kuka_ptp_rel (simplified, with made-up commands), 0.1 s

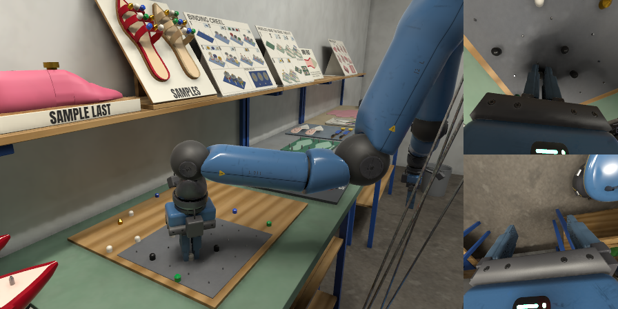R joints 86 0 70 0 -70 -86, 102 -538 680, 0 0 -100, 0 100 0, 94. L joints 33 13 83 9 -93 110, 481 430 845, 14 -10 -98, -61 -79 0, 12. Torso joints 745. Base. Camera 82 894 1243, 51 -81 -28, -85 -53 0

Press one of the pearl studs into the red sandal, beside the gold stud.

R: PTP_REL {A1 0.02, A2 0.03, A3 -0.06, A4 0.01, A5 0.02, A6 -0.02}
L: PTP_REL {A1 -0.41, A2 -0.33, A3 1.90, A4 -0.01, A5 -1.48, A6 0.65}
L: GRIP(0.4)
